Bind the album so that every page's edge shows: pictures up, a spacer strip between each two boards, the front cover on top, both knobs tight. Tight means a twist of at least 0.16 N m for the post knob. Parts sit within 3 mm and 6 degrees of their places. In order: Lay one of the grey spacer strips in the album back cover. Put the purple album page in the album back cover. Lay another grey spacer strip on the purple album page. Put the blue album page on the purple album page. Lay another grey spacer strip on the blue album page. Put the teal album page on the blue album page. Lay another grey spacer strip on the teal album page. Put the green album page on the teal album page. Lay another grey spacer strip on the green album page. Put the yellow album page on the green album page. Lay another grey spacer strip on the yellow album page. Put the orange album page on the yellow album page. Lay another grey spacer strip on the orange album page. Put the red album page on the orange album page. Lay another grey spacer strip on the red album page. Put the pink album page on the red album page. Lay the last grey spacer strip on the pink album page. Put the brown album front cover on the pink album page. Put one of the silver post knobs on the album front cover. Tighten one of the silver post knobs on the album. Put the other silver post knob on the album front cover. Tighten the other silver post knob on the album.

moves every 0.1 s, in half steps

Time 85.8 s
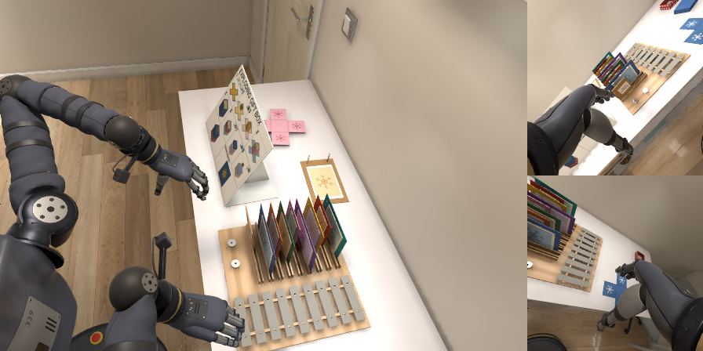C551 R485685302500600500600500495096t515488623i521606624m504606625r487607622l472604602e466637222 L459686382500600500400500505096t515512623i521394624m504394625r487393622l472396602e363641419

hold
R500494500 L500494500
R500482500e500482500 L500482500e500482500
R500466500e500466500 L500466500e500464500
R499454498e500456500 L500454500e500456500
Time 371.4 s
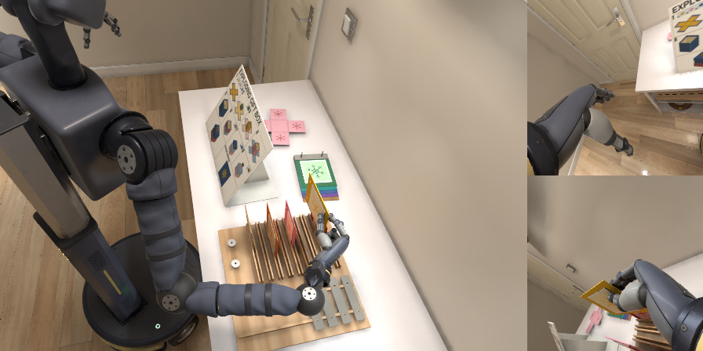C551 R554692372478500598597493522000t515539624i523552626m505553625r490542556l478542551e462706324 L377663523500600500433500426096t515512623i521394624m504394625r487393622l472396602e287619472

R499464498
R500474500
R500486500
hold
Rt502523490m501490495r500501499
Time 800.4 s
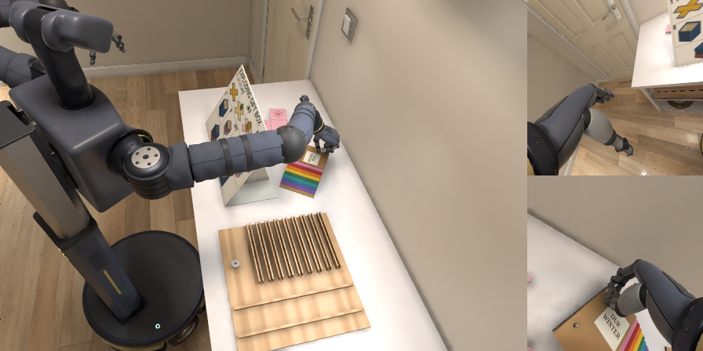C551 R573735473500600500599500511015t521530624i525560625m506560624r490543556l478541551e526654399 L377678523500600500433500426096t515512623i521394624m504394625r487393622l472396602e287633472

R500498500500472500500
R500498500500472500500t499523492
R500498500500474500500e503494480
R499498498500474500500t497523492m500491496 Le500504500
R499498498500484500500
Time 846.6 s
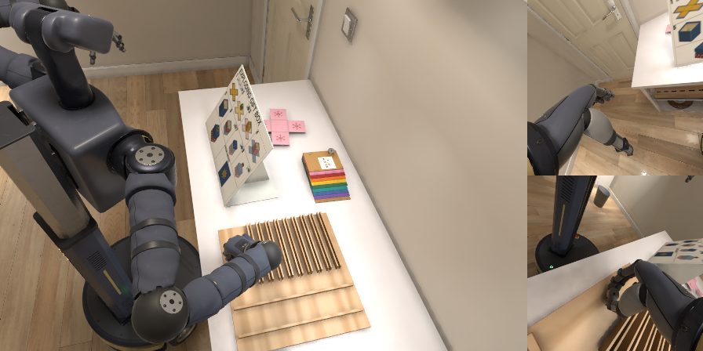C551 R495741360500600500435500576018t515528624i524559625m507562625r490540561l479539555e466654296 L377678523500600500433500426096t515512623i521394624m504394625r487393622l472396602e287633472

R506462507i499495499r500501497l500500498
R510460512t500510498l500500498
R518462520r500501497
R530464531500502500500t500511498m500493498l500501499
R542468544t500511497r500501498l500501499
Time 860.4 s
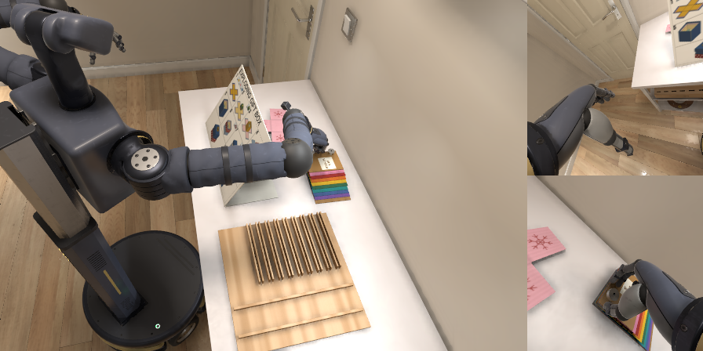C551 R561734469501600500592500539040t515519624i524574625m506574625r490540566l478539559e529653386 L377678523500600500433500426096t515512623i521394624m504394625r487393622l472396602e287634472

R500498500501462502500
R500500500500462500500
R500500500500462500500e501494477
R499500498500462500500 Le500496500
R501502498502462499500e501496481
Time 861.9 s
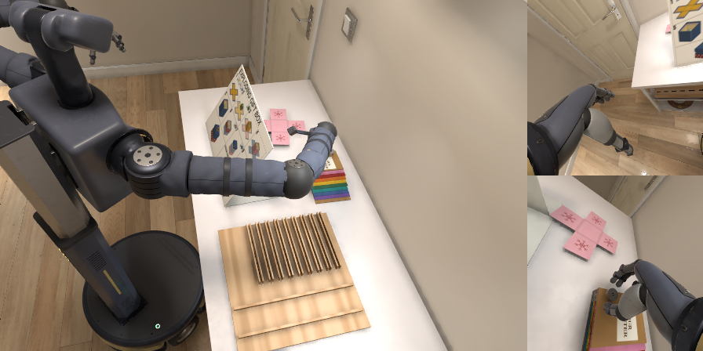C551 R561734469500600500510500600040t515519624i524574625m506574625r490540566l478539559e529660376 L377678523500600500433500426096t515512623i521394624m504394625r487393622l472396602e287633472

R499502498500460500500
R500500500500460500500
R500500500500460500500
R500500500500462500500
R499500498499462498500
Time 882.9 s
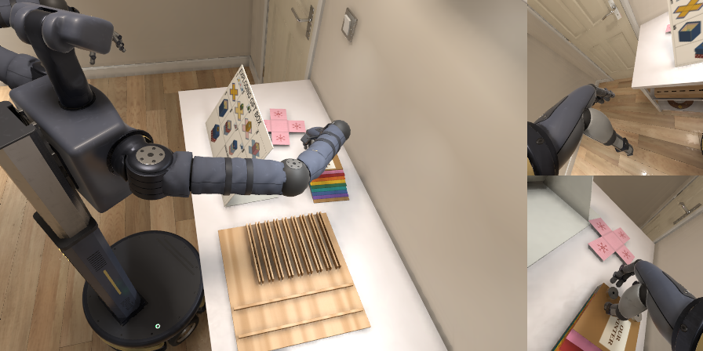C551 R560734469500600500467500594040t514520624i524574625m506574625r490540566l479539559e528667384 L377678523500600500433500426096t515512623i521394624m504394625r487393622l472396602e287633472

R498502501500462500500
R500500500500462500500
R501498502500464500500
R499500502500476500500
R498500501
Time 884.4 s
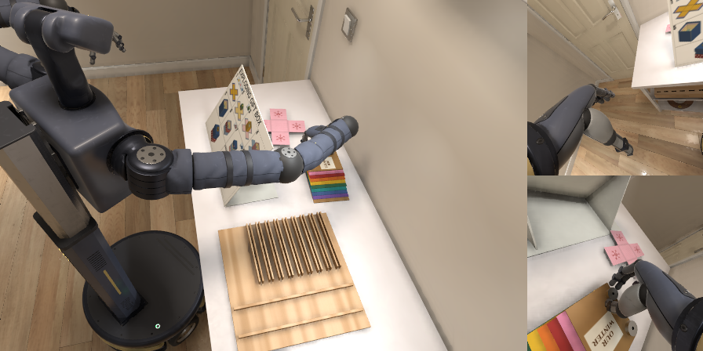C551 R560734469500600500439500579026t515526624i524566625m506566625r490540566l479539559e526670396 L377678523500600500433500426096t515512623i521394624m504394625r487393622l472396602e287633472

Rt500504500i500495500m500495500
R500500500t500499500i500495500m500495500
Ri500495500m500498500
Rt500502500i500499500
Rt500509498i500498499m500498499r500500499
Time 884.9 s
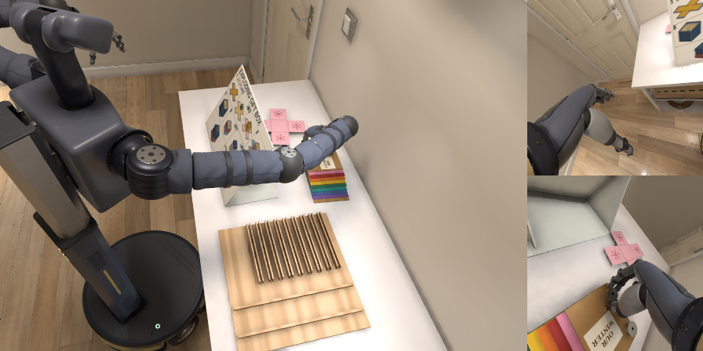C551 R560734469500600500439500579021t515526625i524561626m506562626r490540566l479539559e526670396 L377678523500600500433500426096t515512623i521394624m504394625r487393622l472396602e287633472

Rt501512497i499496498m500496498r500500497l501500498
R500500500500502500500t500509498
R500500500500516500500t500509498m500495498r500500497l501500497
R500500500500530500500r500500497e510488457
R502500499500538500500t501509498r500500497l500500497
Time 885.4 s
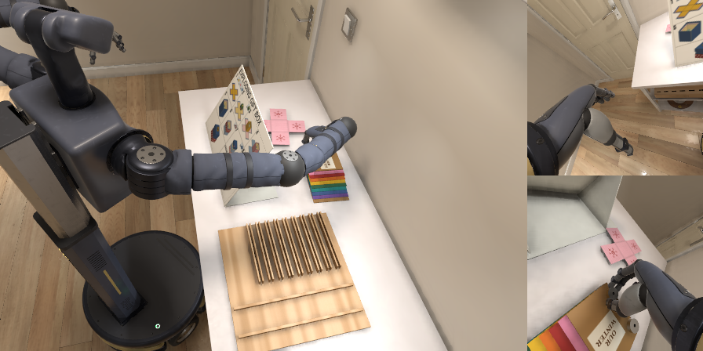C551 R560734469500600500448500585018t514528624i524560625m506562625r490540562l480539556e527669391 L377678523500600500433500426096t515512623i521394624m504394625r487393622l472396602e287633472

R502500499500540500500t502509498r500500497
R502500499500540500500
R500500500500538500500t502510498i499495499m500494498r500501497l500501498
R500500500500538500500t502511497i499494498
R502500499500538500500l500501498e502478472
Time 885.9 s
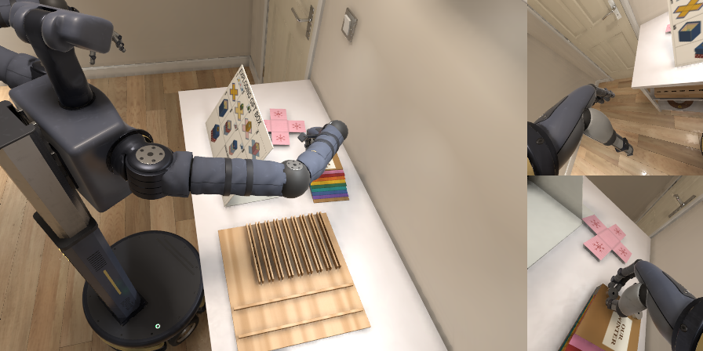C551 R560734469500600500482500598018t515528624i524560625m506562625r491541558l479540553e529666381 L377678523500600500433500426096t515512623i521394624m504394625r487393622l472396602e287633472

R502500499502538499500r499501499l500501499 Le500502500
R502500501502538499500t502509498i499495499m500495498l500501499
R500500500500540500500i499496499r500501499l500501499e503472489
R500500500500540500500t502508498r500501499l500501499
R502500499500538500500
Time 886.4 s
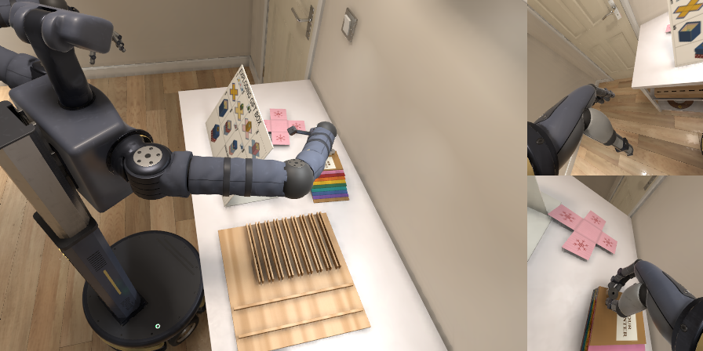C551 R561734469500600500518500598018t515528624i524560625m506562625r490542556l478541551e529659376 L377678523500600500433500426096t515512623i521394624m504394625r487393622l472396602e287633472

R502500499500538500500
R502500499500540500500
R500500500500540500500
R500500500500540500500e500490506
R500500500500540500500
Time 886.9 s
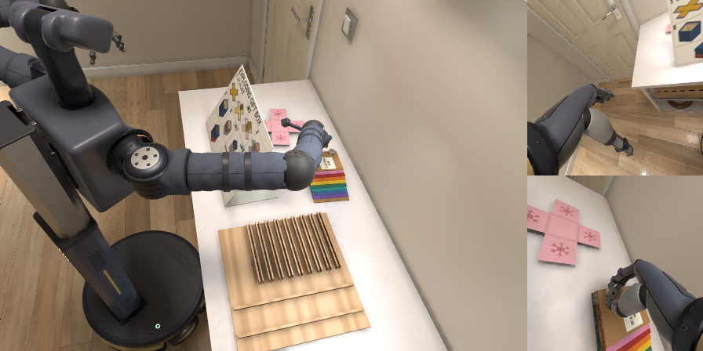C551 R561734469501600500551499586018t516528624i524561625m506562625r490542556l478542551e529653377 L377678523500600500433500426096t515512623i521394624m504394625r487393622l472396602e287633472

R502500499501540502500
R502498499500540500500t501510498r500501500
R502500499498538501500
R500500500500538500500
R502500499500540500500 L500500500
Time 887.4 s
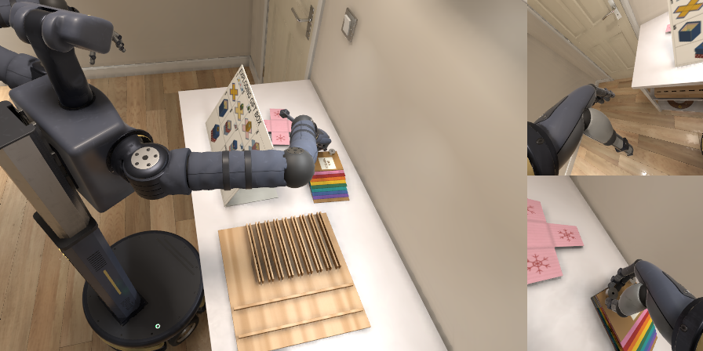C551 R562734469500600500578500563018t515528624i524561625m506562625r490543556l478542551e529654380 L377678523500600500433500426096t515512623i521394624m504394625r487393622l472396602e287633472

R502500499500540500500
R502498499500538500500e498496528
R500498500500538500500
R499500498500540500500
R499500498500540500500
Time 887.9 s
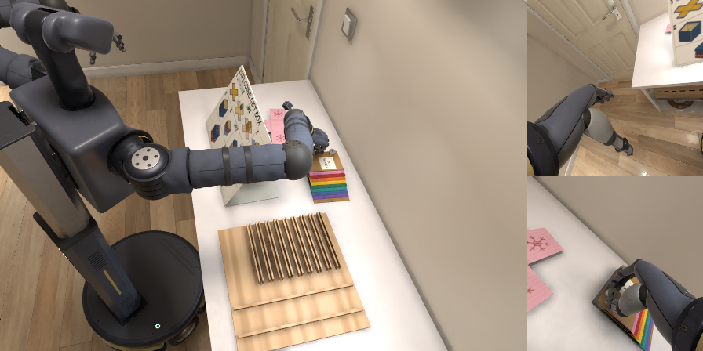C551 R562734469500600501595500531018t515528624i524561625m506562625r490543556l478542551e529654386 L377678523500600500433500426096t515512623i521394624m504394625r487393622l472396602e287634472

R499500498498538501500
R500502500498538501500
R500502500500538500500e494500535
R499500498500538500500
R500500500500538500500
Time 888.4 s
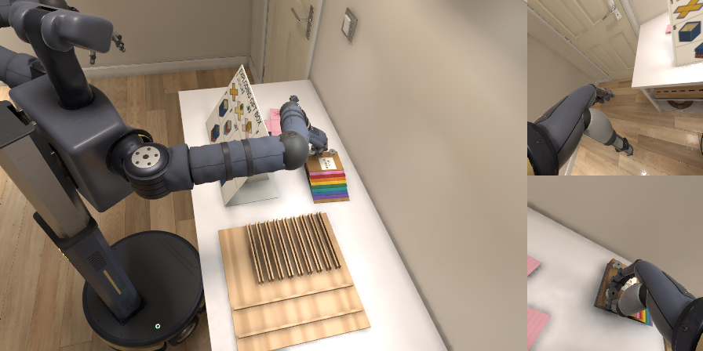C551 R562734469500600500600500496018t515529624i524561625m506562625r490543556l478542551e527655395 L377678523500600500433500426096t515512623i521394624m504394625r487393622l472396602e287633472

R500500500498536501500
R500500500498522501500
R500500500500508500500
hold
hold
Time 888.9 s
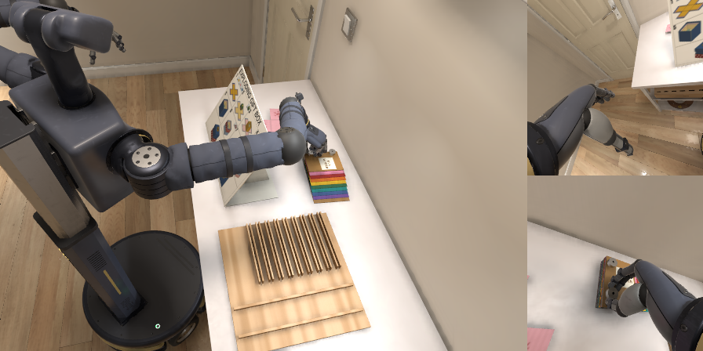C551 R562734469500600500598500478018t515529624i524561625m506562625r490543556l478542551e526656399 L377678523500600500433500426096t515512623i521394624m504394625r487393622l472396602e287633472

Rt502507499i499496499m500496499
Rt501502500i500499500m500499500
Rt500499500i500501500m500501500
Rt500498500i500502500m500502500
Rt500497500i500503500m500503500
Rt500496500i500504500m500504500
Rt500492500i500512500m500510500r500499502l500500503
Rt500494500i500510500r500498506l500499503
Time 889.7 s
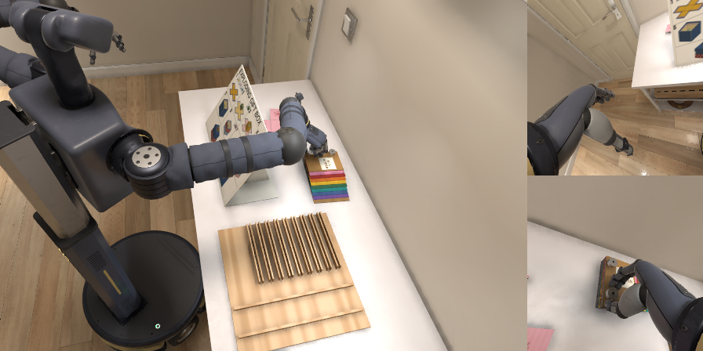C551 R562734469500600500598500479030t515523625i524567626m506568626r490543557l478541551e526656399 L377678523500600500433500426096t515512623i521394624m504394625r487393622l472396602e287633472

Rr500499504l501498506
Rl500499504
Rr500500502l500500503
Rl500500502
R500500500500498500500r500500502
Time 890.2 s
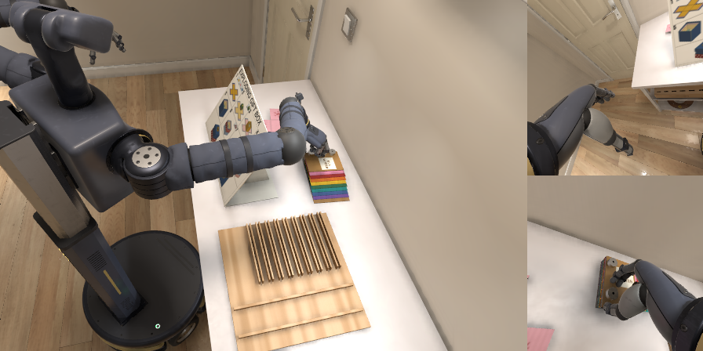C551 R562734469500600500598500479041t515519625i524574626m506574626r490541563l478540558e526656399 L377678523500600500433500426096t515512623i521394624m504394625r487393622l472396602e287633472

R500500500500484500500r500500502
R500500500500470500500r500500502l500500501
R502498499500462500500r500500502e507492469
R502500499500460500500
R500500500500462500500r500499502l501499501
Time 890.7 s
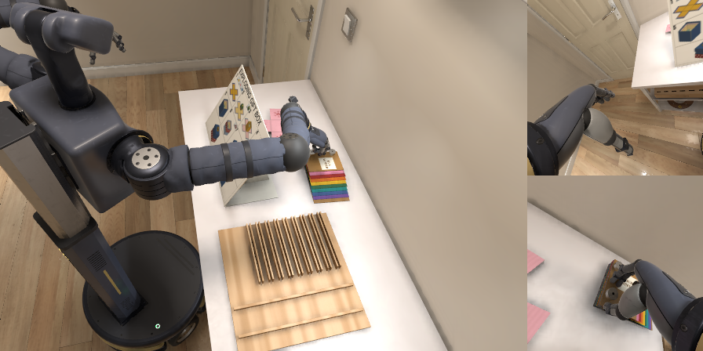C551 R562734469500600500600500508041t515519625i524574626m506574626r490541565l478540559e528655393 L377678523500600500433500426096t515512623i521394624m504394625r487393622l472396602e287633472

R500500500500462500500r500499501
R500498500502462499500e505492467
R500498500502462499500
R500498500500462500500
R500502500500460500500
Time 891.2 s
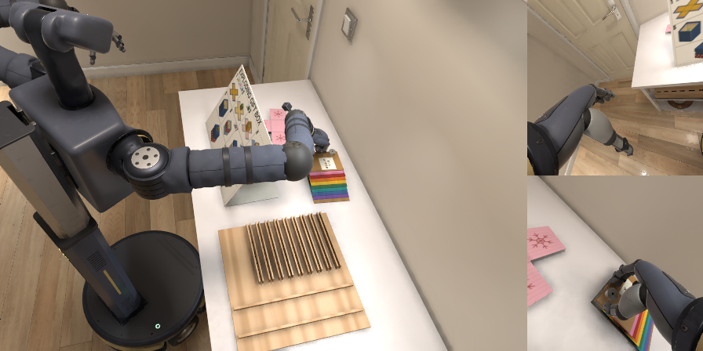C551 R562734469500600499591500542041t515519625i524574626m506574626r490540566l479539560e529654385 L377678523500600500433500426096t515512623i521394624m504394625r487393622l472396602e287633472

R500500500501460502500
R500500500501462502500
R501498502502462499500e501494481
R500500500502462499500
R500500500500462500500
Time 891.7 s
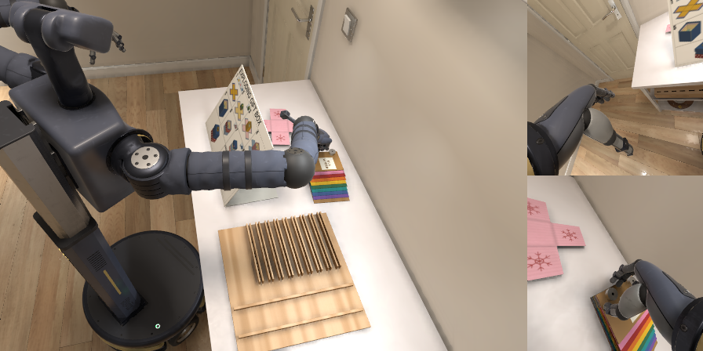C551 R562734469500600500570500572041t515519625i524574626m506574626r490540566l479539560e529653379 L377678523500600500433500426096t515512623i521394624m504394625r487393622l472396602e287633472

R500500500500462500500
R500500500500462500500
R500500500500462500500
R500500500500462500500
R499500498500460500500
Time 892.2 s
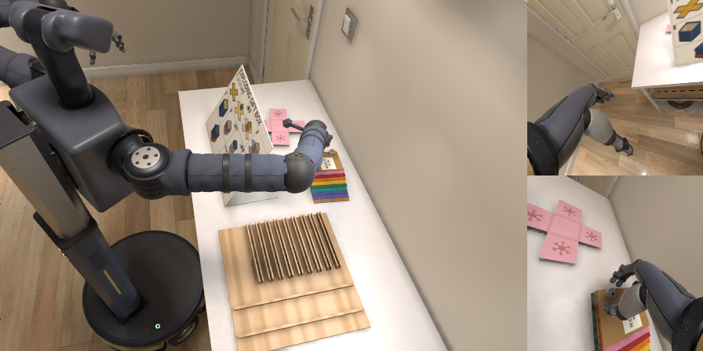C551 R562734469500600500541500591041t515519625i524574626m506574626r490540566l479539560e529655377 L377678523500600500433500426096t515512623i521394624m504394625r487393622l472396602e287633472

R499500498500460500500
R499500498500462500500
R498500501500462500500
R500500500500460500500
R500500500500460500500
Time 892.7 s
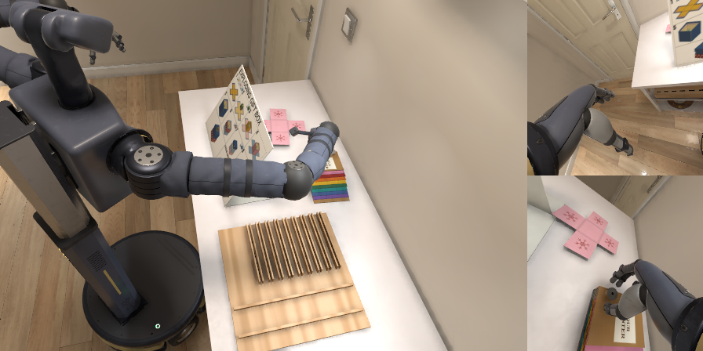C551 R562734469500600500506500600041t515519625i524574626m506574626r490540566l479539560e529662377 L377678523500600500433500426096t515512623i521394624m504394625r487393622l472396602e287633472

R499502498500460500500
R498500499500460500500
R499500498500462500500
R500500500500462500500
R500500500500460500500e494508537
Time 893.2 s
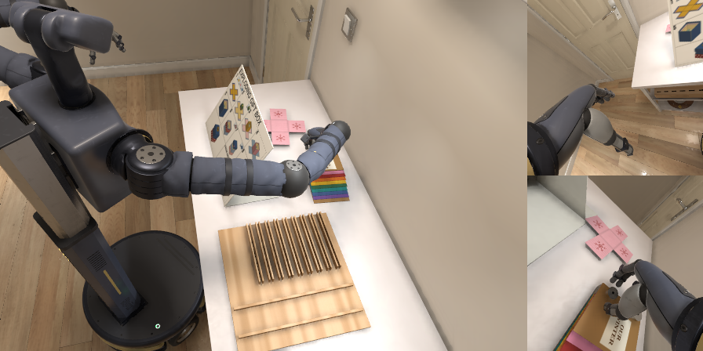C551 R561734469500600500470500595041t515519625i524574626m506574626r490540566l479539560e528668383 L377678523500600500433500426096t515512623i521394624m504394625r487393622l472396602e287633472

R500500500500460500500
R500500500500462500500
R499500498500462500500
R499500498500464500500
R500500500500478500500
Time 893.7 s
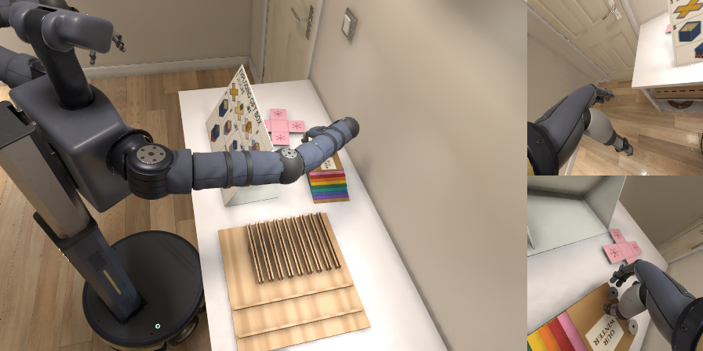C551 R561734469500600501440499580041t515519625i524574626m506574626r490540566l479539560e526670395 L377678523500600500433500426096t515512623i521394624m504394625r487393622l472396602e287633472

R500500500
hold
hold
hold
hold
Rt500506500i499495500m500495500
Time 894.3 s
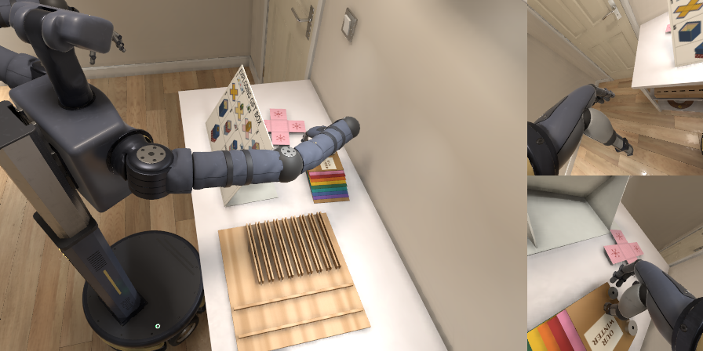C551 R561734469500600500439499579040t515519625i524574626m506574626r490540566l479539560e526670397 L377678523500600500433500426096t515512623i521394624m504394625r487393622l472396602e287633472

Ri499494500m500494500
Rt500506500i500494500m500494500
Rt500506500i500494500m500494500
Rt500505500i500494500m500494500
Rt500505500i500494500m500494500
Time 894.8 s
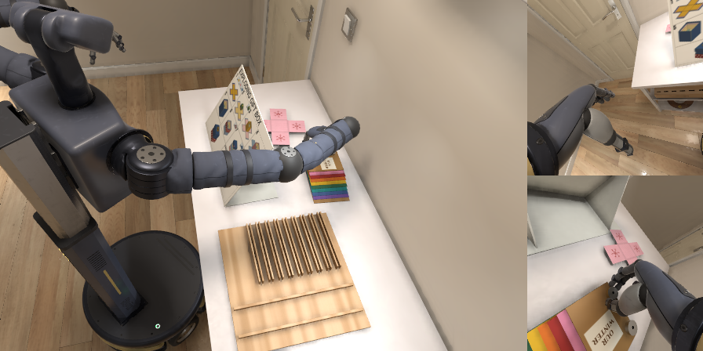C551 R561734469500600500439499580022t515528625i524564626m506564626r490540566l479539560e526670397 L377678523500600500433500426096t515512623i521394624m504394625r487393622l472396602e287633472

Rt500503500i500494500m500494500
Rt500502499i500498499m500498499
Rt501507498i499497499m500497498r500500499l500500499
Rt501513496i499496498m500495497r500500497l500500497
R500500500500502500500t501515496i499494498m500493497l501500497
R500500500500514500500r500500497
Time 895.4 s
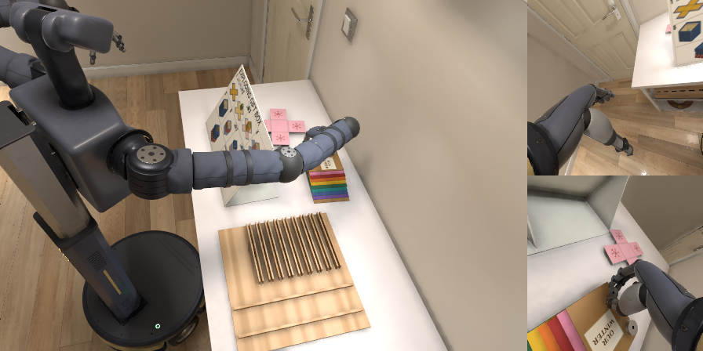C551 R561734469500600500441500581018t515530624i524562625m506563625r490540563l479539557e526670396 L377678523500600500433500426096t515512623i521394624m504394625r487393622l472396602e287633472

R500500500500530500500i499493498r500500497l501501497
R500500500500538500500
R500500500500538500500t502513496r500500497l500500498e509484452
R500500500500538500500r500500497l500500498
R500500500500540500500
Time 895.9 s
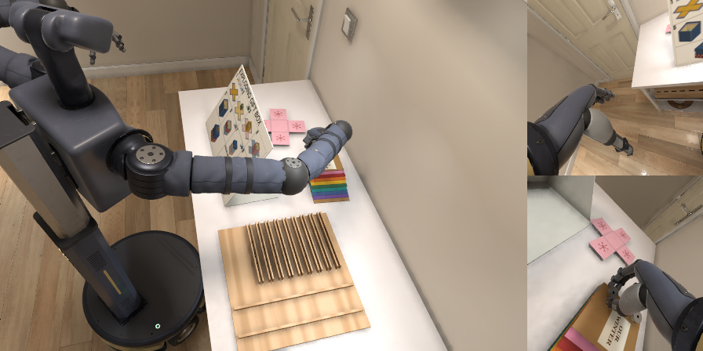C551 R561734469500600500471500596018t514530624i524562625m506563625r491540559l479539554e528668385 L377678523500600500433500426096t515512623i521394624m504394625r487393622l472396602e287633472

R502498499500540500500
R502498499500538500500t503513496r499501498l500501498
R502498499500538500500
R500498500502538499500e502472479
R500498500502538499500t503513497r500502499l500501499 Le500504500
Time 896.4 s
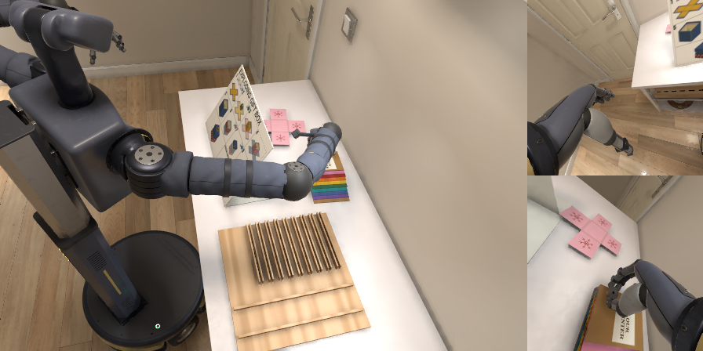C551 R562734469500600500506500600018t515530624i524562625m506563625r490541557l479541551e529663377 L377678523500600500433500426096t515512623i521394624m504394625r487393622l472396602e287632472

R500498500500540500500
R500498500498540501500e501466498
R500498500500538500500
R500498500500538500500
R500498500500540500500
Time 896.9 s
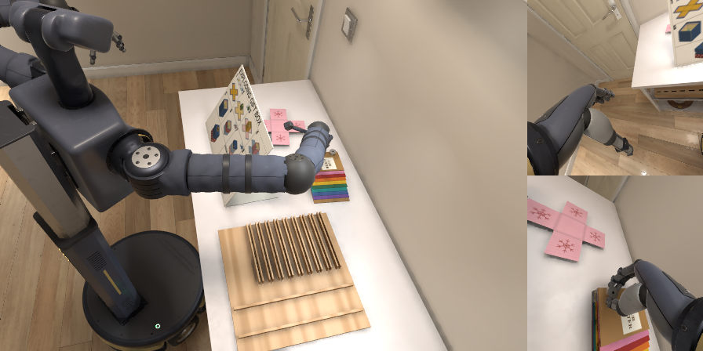C551 R562734469500600500541500591018t515530624i524562625m506563625r490542556l478541551e529655376 L377678523500600500433500426096t515512623i521394624m504394625r487393622l472396602e287633472

R500500500500540500500
R500500500500540500500e499498504
R500498500500540500500
R499498498500540500500
R500500500500540500500
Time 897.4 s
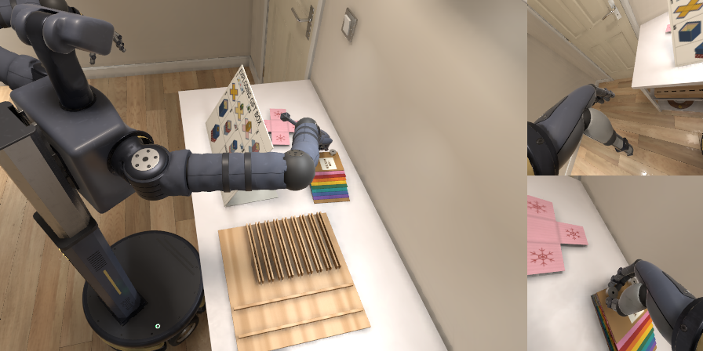C551 R562734468500600500571500571018t515530624i524562625m506563625r490542556l478541551e529654378 L377678523500600500433500426096t515512623i521394624m504394625r487393622l472396602e287634472

R500500500500540500500
R500498500500538500500
R500498500500538500500
R500498500500538500500
R500498500500540500500
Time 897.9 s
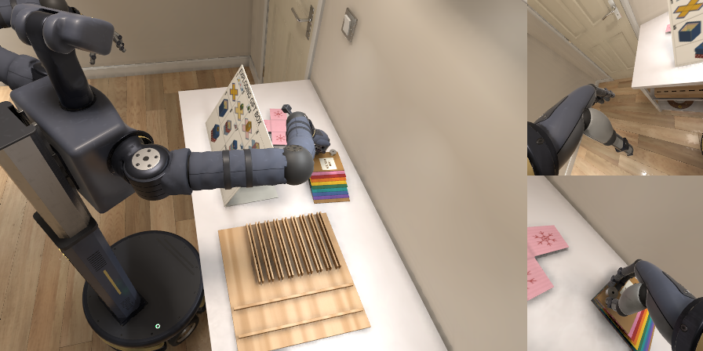C551 R562734468500600500591500541018t515530624i524562625m506563625r490542556l478541551e529655383 L377678523500600500433500426096t515512623i521394624m504394625r487393622l472396602e287634472

R500498500498540501500e496496530
R499498498500538500500
R499498498500538500500
R499500498500538500500
R500500500500538500500
